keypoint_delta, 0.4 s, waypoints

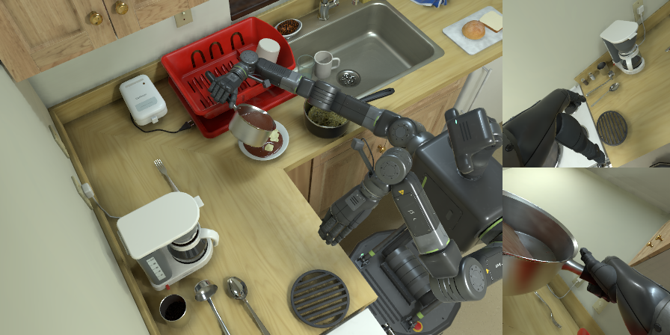R -198 1307 1055, -58 52 -62, -12 -81 -57, 0, tips 64 95 80, 22 30 65, 5 34 68, -11 35 64, -28 39 63. L 165 1110 520, 0 100 0, 86 0 51, 96, tips 15 12 123, 21 -106 124, 4 -106 125, -13 -107 122, -28 -104 102. Camera 1485, -5 85 53, 100 6 0

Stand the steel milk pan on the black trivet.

R499497501505503498504503498t500500500i500504499m500503495r500501497l500500499 L500500500
